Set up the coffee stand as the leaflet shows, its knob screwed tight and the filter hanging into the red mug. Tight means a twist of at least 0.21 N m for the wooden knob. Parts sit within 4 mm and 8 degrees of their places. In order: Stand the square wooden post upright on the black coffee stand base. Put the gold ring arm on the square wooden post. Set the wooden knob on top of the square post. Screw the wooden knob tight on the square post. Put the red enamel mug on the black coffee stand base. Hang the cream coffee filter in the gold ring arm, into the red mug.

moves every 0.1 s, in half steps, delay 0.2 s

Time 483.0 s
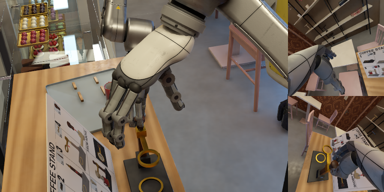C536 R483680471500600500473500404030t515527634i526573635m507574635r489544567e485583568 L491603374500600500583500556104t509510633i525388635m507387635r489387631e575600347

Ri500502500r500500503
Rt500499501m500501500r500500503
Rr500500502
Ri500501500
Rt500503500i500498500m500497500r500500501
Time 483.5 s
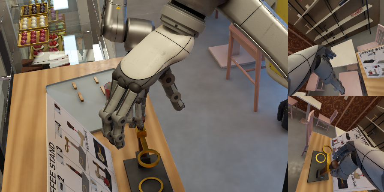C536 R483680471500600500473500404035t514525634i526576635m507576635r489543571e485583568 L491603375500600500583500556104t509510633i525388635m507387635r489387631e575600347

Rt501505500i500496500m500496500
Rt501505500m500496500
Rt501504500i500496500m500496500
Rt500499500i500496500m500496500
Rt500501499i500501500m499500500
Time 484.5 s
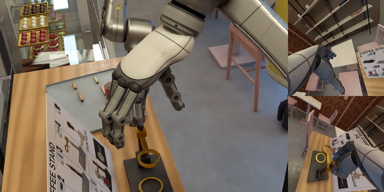C536 R483680471500600500473500404023t515531634i525571635m507571634r489543569e485583568 L491603375500600500583500556104t509510633i525388635m507387635r489387631e575600347

Rt501514496i499494499m500493498r500500497
Rt501516496i499493499m499492498r500500497
Rt500508498i500497499m500496499r500500499
Rt500500499i500501500m500501500r500500502
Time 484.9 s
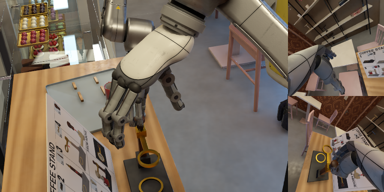C536 R483680471500600500473500404023t515532634i525570635m507570635r489544565e485583568 L491603375500600500583500556104t509510633i525388635m507387635r489387631e575600347

Rt500499500
Ri500501500m500502500
Rt500499500i500502500
Rm500502500
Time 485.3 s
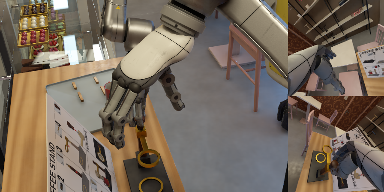C536 R483680471500600500473500404027t515529634i525572635m507572635r489544567e485583568 L491603374500600500583500556104t509510633i525388635m507387635r489387631e575600347

Rt500498500i500503500m500503500
hold
Ri500501500
Rt500498500i500501500m500501500r500500501
Ri500502500m500501500r500500503
Rt500498500m500501500r500500504
Rm500501500
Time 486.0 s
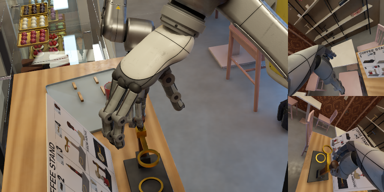C536 R483680471500600500473500404032t515527634i525574635m507575635r489544567e485583568 L491603374500600500583500556104t509510633i525388635m507387635r489387631e575600347

hold
Rt500503500i500498500m500497500r500500501
Rt501504500i500497500m500496500
Ri500497500m500496500
Rt500503500i500497500m500496500
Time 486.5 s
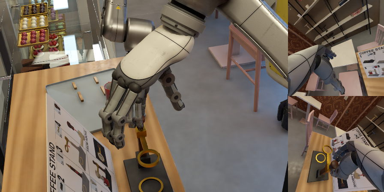C536 R483680471500600500473500404032t515527634i525575635m507575635r489543571e485583568 L491603374500600500583500556104t509510633i525388635m507387635r489387631e575600347

Rt500503500i500497500m500496500
Rt500498500i500497500
Rt500499500i500501500m499500500
Rt501508499i500499500m500497499r500500499
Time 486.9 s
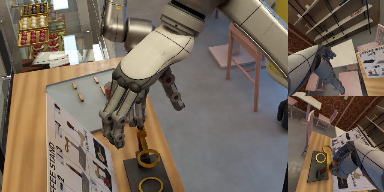C536 R483680471500600500473500404026t515529634i525571635m507570635r489543571e485583568 L491603375500600500583500556104t509510633i525388635m507387635r489387631e575600347

Rt501517496i499495498m500493497r500500497
Rt502522494i499491498m500491496
Rt501515496i499494499m500492497r500500497
Rt501515496i499494499m500491497r500500497
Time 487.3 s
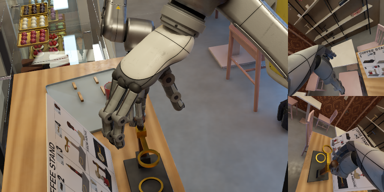C536 R483680471500600500473500404022t515531634i525570635m507570635r489544569e485583568 L491603375500600500583500556104t509510633i525388635m507387635r489387631e575600347

Rt501515496r500500497
Rt501515496m499492497r500500497
Rt501514496r500501497
Rt500507498i500497499m500496499r500500499
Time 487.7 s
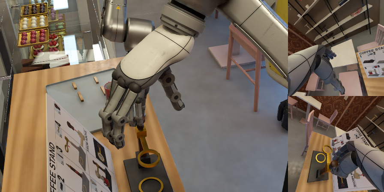C536 R483680471500600500473500404022t515531634i525570635m507569635r489544565e485583568 L491603374500600500583500556104t509510633i525388635m507387635r489387631e575600347

Rt500501500i501500500m501500500r500500502
Rt500499500i500501500m501501500
hold
Rt500499500i499501500m500501500
Ri500502500m500501500
